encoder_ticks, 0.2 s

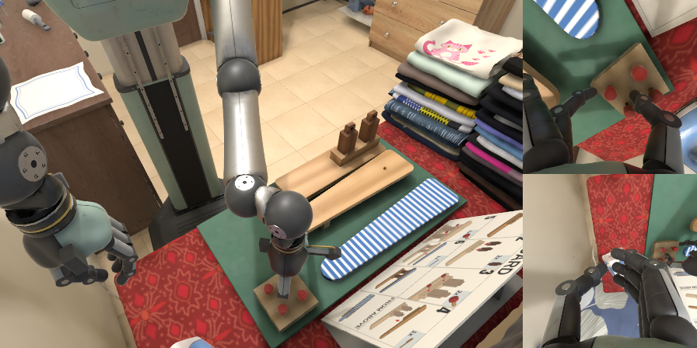R joints 112 25 -123 90 -66 20 54, 585 -172 294, 0 1 -100, -16 99 1, 6, tips 0 -13 145, 23 11 146, 0 11 146, -23 11 146. L joints 35 -12 -16 54 54 -90 110, 621 105 65, 0 0 -100, 81 -59 0, 48, tips 0 39 145, 23 -103 129, 0 -27 147, -23 -102 129. Torso joints 825. Camera 868 -22 730, -61 22 -76, 41 91 -6
3323,2334,647,3068,1293,2276,2662,6,0,-13,145,23,11,146,0,11,146,-23,11,146,2444,1917,1864,2661,2660,1020,3301,48,0,39,145,23,-103,129,0,-27,147,-23,-102,129,825

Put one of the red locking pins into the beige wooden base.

3323,2334,647,3068,1293,2276,2662,6,0,-13,145,23,11,146,0,11,146,-23,11,146,2443,1914,1872,2656,2655,1030,3301,36,0,28,145,23,-103,129,0,-25,147,-23,-102,129,825
